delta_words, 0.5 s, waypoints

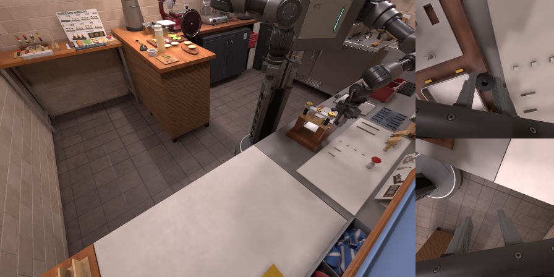R 273 398 712, 0 100 0, -35 0 -94, 42. L 744 633 756, 0 100 0, 12 0 -99, 27. Base. Camera 1580, 0 71 70, 100 0 0

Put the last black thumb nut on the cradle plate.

R up 1 tipaway 0 L left 14 away 84 ccw 33 close 27 B500500500
